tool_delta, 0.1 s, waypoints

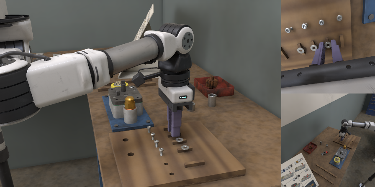R 71 348 650, 0 100 0, -23 0 97, 17. Base. Camera 383, -1 36 93, 100 3 0

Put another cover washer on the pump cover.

R500499491500500500495 B500500500
